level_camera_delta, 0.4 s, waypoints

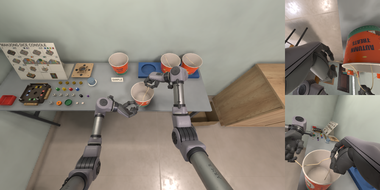R 36 609 386, -43 89 -15, -81 -31 50, 0, tips 14 42 108, 21 48 109, 5 45 63, -12 43 56, -28 40 51. L -28 660 270, 94 -7 35, -25 -83 50, 4, tips 15 -33 109, 22 -60 110, 5 -43 74, -11 -40 66, -27 -38 60. Base. Head 0 62. Camera 1596, 0 88 47, 100 0 0

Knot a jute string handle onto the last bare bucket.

R493480482503491508500t502507496i499493496m500500500r500500500l501499502 L492474519443451501499t500501501i500500500m500500500r500500500l500501500 B500499500
